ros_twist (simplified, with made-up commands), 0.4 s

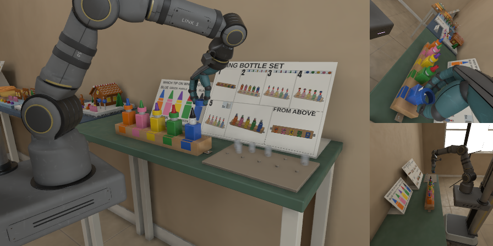R 432 -108 175, 0 0 -100, 5 100 0, 26, tips 13 20 104, 20 58 105, 5 58 105. Base. Camera -97 -661 329, 62 74 -28, 76 -65 -4

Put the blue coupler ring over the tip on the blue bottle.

twist: {linear: {x: 0.025, y: 0.072, z: 0.041}, angular: {x: 0.00, y: 0.00, z: 0.78}}
gripper: {position: 0.011}
thumb: {thumb_x: 0.000, thumb_y: 0.000, thumb_z: 0.000}
index: {index_x: 0.000, index_y: 0.000, index_z: 0.000}
middle: {middle_x: 0.000, middle_y: 0.000, middle_z: 0.000}
cmd_vel: {linear: {x: 0.000, y: 0.000}, angular: {z: 0.000}}
